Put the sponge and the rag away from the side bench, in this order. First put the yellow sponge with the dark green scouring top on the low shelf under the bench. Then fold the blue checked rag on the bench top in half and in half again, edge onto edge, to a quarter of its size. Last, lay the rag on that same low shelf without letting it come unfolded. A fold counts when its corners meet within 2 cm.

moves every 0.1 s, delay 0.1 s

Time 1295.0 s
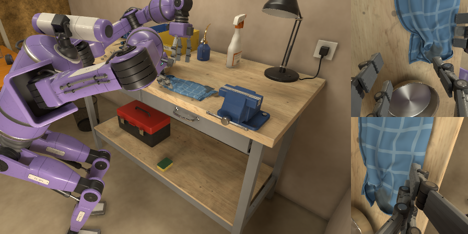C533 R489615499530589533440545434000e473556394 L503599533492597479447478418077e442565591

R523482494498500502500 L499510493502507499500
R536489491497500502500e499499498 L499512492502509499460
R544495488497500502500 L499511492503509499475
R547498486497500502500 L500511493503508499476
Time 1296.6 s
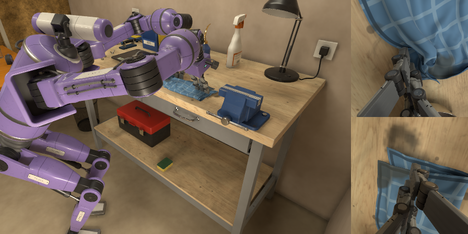C533 R529617488523594525436534431000e477563398 L502617526490599490427486433000e447570588

R500503500
R500501500
hold
hold
hold
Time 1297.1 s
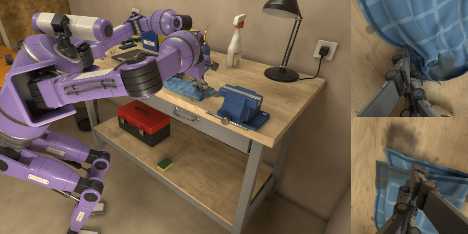C533 R529618488523594525436534431000e477564398 L502618526490599490427486433000e447571589

R500501500 L500501500
R501502501
R501503501 L500501500
L500502500
R500503500
hold
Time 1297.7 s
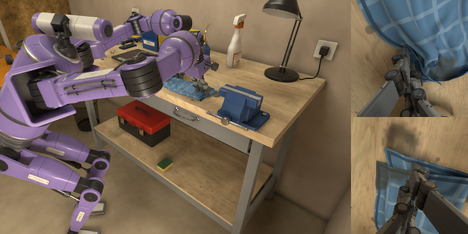C533 R529619489523594525436534431000e477564398 L502618526490599490427486433000e447571589

hold
R503503502 L502501502
R506503506 L506502506
R510502510 L510502511
R514501514 L513502514
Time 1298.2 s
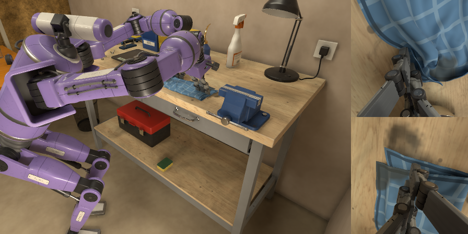C533 R530619490523594525436534431000e478564399 L503619527491599490427486433000e447571589

R515500516 L515503516
R516499516 L516504517
R516498515 L516505517
R516499516 L516505517
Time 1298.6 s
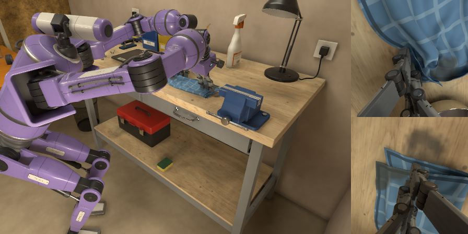C533 R537618496523594525436534431000e481565408 L509619533490599489427486433000e448572588

R516501517 L516505517
R517502517 L516505518
R518503517 L516505518
R517503517 L516505518
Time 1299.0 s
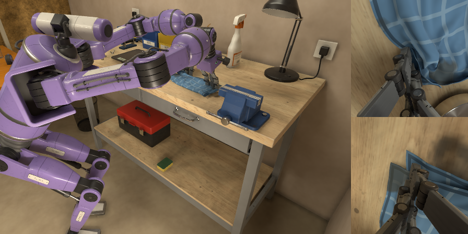C533 R544618503522594525436534431000e483567418 L516619540490599489427485433000e449573587

R517504517 L516506518
R517503517 L516506518
R515501514 L515506516
R512500511 L513506513
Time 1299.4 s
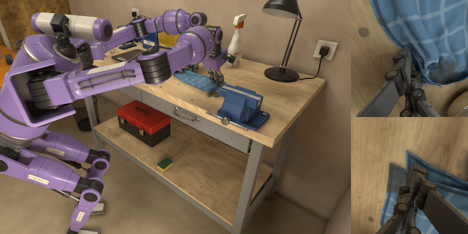C533 R551618510522594525436534431000e483569431 L522619547490599489427485433000e452574585

R508499507 L509506509
L504506505
hold
hold
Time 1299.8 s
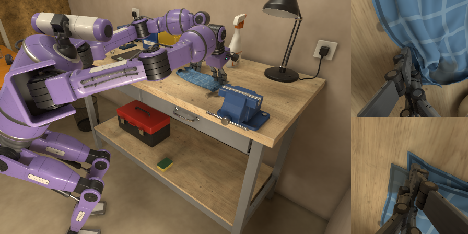C533 R554618514523594525436534431000e483569437 L526619551490599489427485433000e453574584

R501498501 L502500502501498500500
R501494501 L503493503502496500510
R501489500 L504483502502495499508
R500484499500500500510 L503476500503494498519
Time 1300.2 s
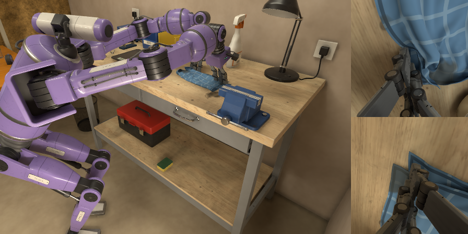C533 R554617514523594525436534431000e483569437 L526618552491599490429486431000e454574583

R499479496500500500509 L502477497504492498500
R499476491500500500523 L501482493504492498539
R499473483 L499491489504492497500
R498470479500499500536 L497497486503493497539
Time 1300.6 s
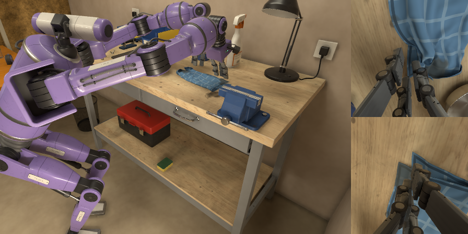C533 R554608512523594525436534431002e482565436 L527608551494600494437492423019e454570581

R499471479 L496500485503493497500
R499476483 L496503486503494498500
R499483488 L498509491502496499500
R500489492 L499514496e498501502
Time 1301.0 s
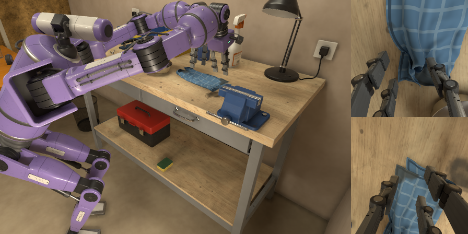C533 R553596503523594526437534430038e481559430 L526608544499600499445499416058e454569581

R500495497 L500515499
L500514500
L500512500
L500509500
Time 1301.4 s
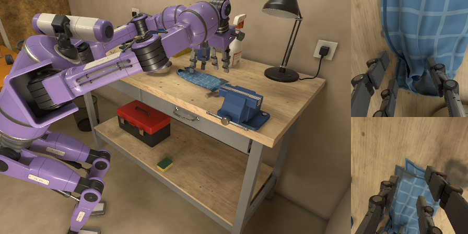C533 R553593501523594526437534430038e480558429 L526614543500600500446500416058e453570582

L500504500
L500501500
hold
L500500500500500500490
L500501500
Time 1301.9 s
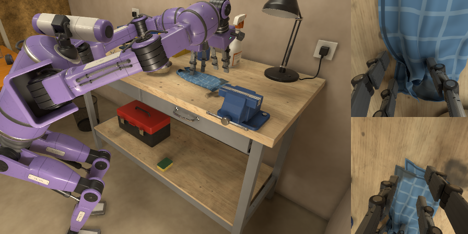C533 R553593501523594525437534430038e480558429 L526616543499600500446500416058e453572583

hold
hold
R500500499
hold
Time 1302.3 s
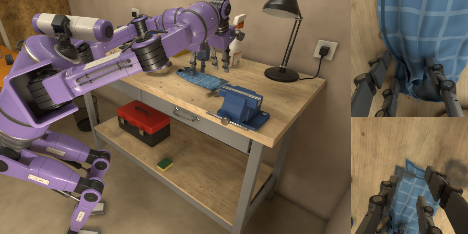C533 R553593501523594525437534430038e480558429 L526617543499600500447500416048e453572583

L500500500500500500490
L500501500500500500490
L499501500500500500490
L499501499500500500490
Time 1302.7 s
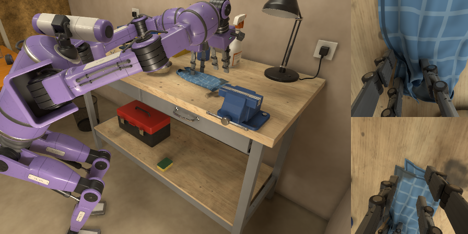C533 R553593501523594526437534430038e480558429 L526617543499600500447500416038e453572583

L500501499500500500490
L500501500500500500490
L500501500500500500490
L500501500500500500490
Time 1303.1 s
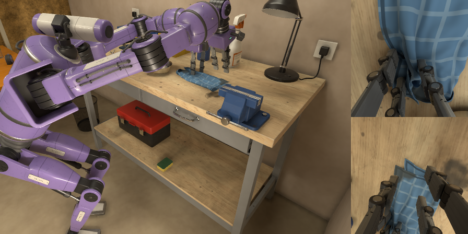C533 R553593501523594525437534430038e480558429 L525617543500600500447500415028e453572583

L500501500500500500490
L500500500500500500490
L500500500500500500490
L500500500500500500491
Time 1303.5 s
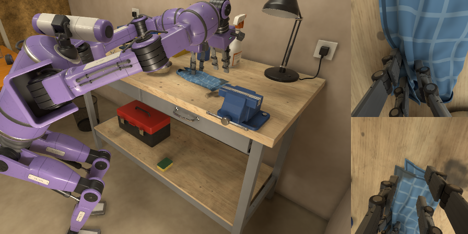C533 R553593501523594526437534430038e480558429 L525617543500600500447500415018e453572583

L500500500500500500491
L500500500500500500491
L500500500500500500494
hold
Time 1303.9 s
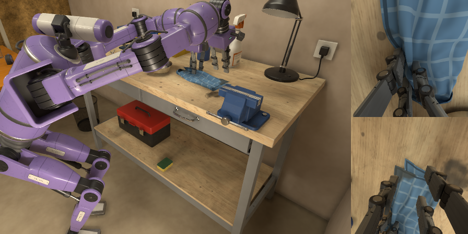C533 R553593501523594526437534430038e480558429 L525617543500600500447500415008e453572583

hold
hold
hold
hold
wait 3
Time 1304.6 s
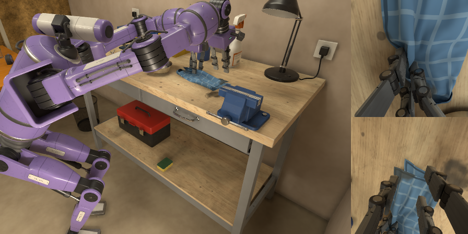C533 R553593501523594525437534430038e480558429 L525617543500600500447500415002e453572583

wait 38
L499496499
L498490498
L496484496
L495481495
L494481493
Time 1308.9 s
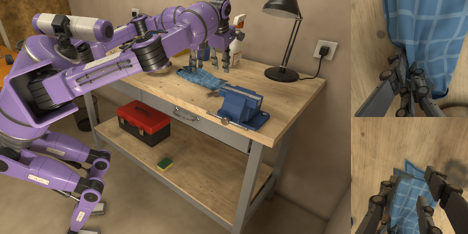C533 R553593501523594525437534430038e480558429 L524613542500600500447500415001e453571583

L493481490
L491481488
L490483486
L489485484
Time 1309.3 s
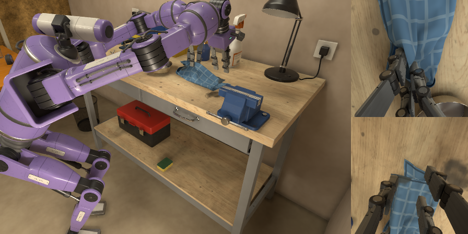C533 R553593501523594525437534430038e480558429 L521605538500600500447500415001e453567582

L488485483e499490497
L486488483
L485492482
L484498481
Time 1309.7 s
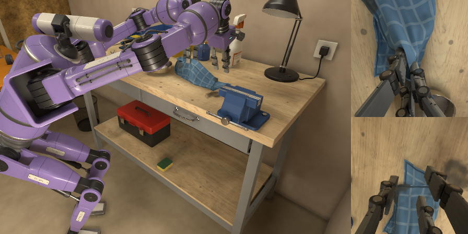C533 R553593501523594526437534430038e480557429 L516598531500600500447500415001e453564580

L484500482
L487501486
L490501489
L494501494
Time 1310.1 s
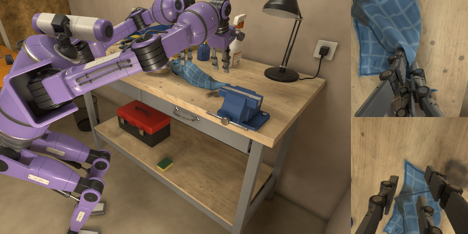C533 R553593501523594525437534430038e480558429 L509598523500600500447500415001e453563580

hold
hold
hold
hold
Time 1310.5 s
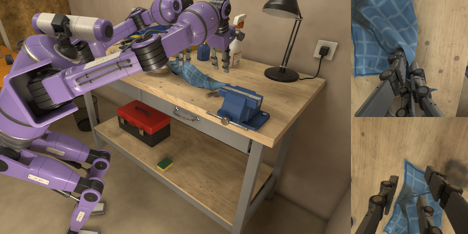C533 R553593501523594525437534430038e480558429 L507598521500600500447500415001e453563580

R502507505500500500493
R504515511501500499479
R506522518502500498500
R508526520502501498469
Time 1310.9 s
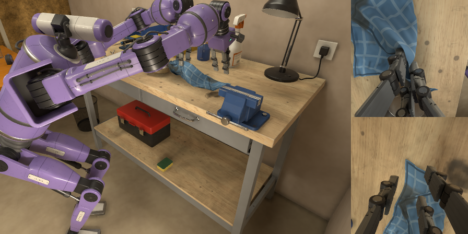C533 R554596503523594526437535431038e481559431 L507598521500600500447500415001e453563580

R508529521502500498500
R508527521502500498479
R506523516502500498500
R503517509
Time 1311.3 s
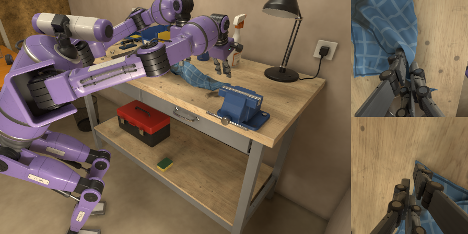C533 R558608512526592528438538432000e482566437 L508598521500600500447500415001e453563580

R501514504501500499500
R501511502
R501510500
R501510500
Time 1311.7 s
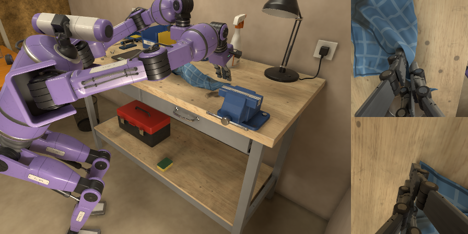C533 R559615515527591530438540432000e483570437 L507598522500600500447500415001e453563580

R500508500
R500506501
hold
R500501500
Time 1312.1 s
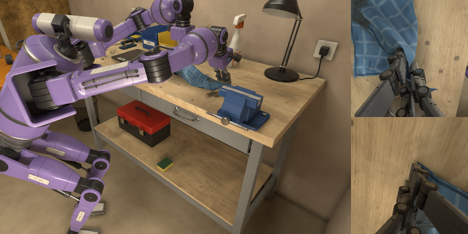C533 R559618515527591530438540433000e484571437 L508598522500600500447500415001e453563580

hold
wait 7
R500501500
R500502500
R500503500
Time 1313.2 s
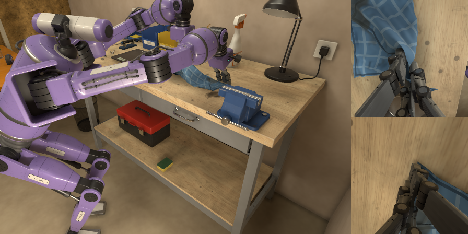C533 R559619515527591530438540433000e484571436 L507598521500600500447500416001e453563580

R500503500
R500504500
hold
R500504500
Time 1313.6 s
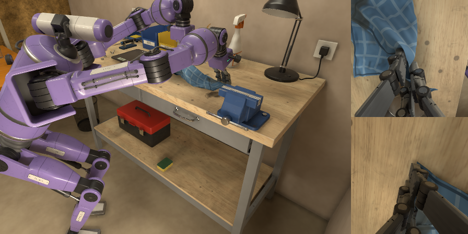C533 R559619515528591530438541433000e484572436 L507598521500600500447500416001e453563580

hold
hold
hold
R501505500
hold
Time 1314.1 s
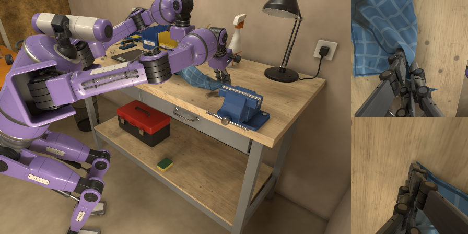C533 R559619515528591530438541433000e484572436 L507598521500600500447500415001e453563580

hold
hold
L497501496500501500500
L493503492500502500500
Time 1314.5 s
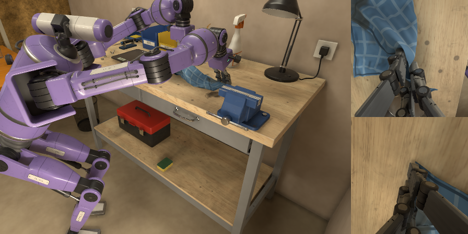C533 R559619515528591530438541433000e484572436 L507598521500600500446500416001e453563580

R500505501 L489504489500503500500
L486505487500503500500
L485507486500504500500
L485509486
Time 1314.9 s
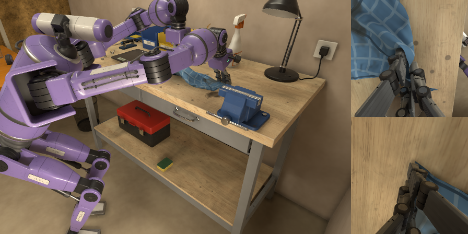C533 R559619515528591530438541433000e484572436 L502600516500600500443500418001e453564580

L487509488500502501500
L489510490500502501500e499499501
L490511491
L491512492
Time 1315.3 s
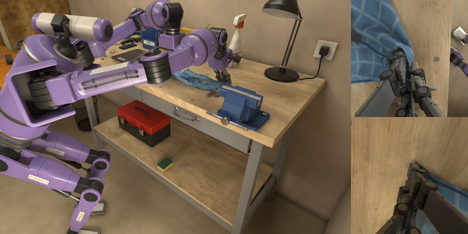C533 R559619515528591530438541433000e484572436 L496604511500600501440500420001e454564580

L491513492
L491512492
L493510494
L495508496
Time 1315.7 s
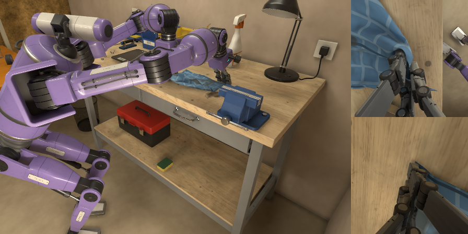C533 R559619515528591530438541433000e484572436 L492609507500600501440500420001e454565580

L498505498
hold
hold
hold
L500503500
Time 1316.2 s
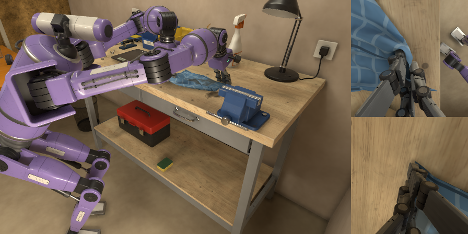C533 R559619515528591530438541433000e484572436 L491611506500600500440500420001e454566580

L500507500
L500509500
L500507499499500500508
L500504499
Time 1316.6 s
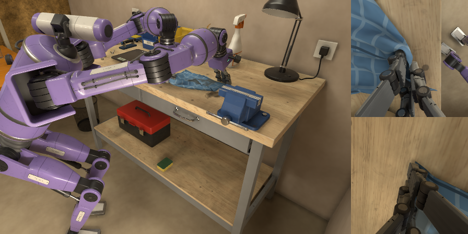C533 R559619515528591530438541433000e484572436 L490613506500600501440500420001e454567580

L500501500500500500524
L500499500
L500498500500501500526
L501498500
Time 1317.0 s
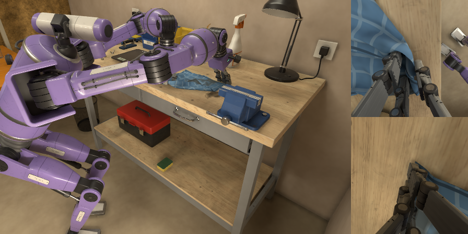C533 R559619515528591530438541433000e484572436 L490614506500600500440500420024e454568581

L501498501500500500500
hold
L501499500
L501494501
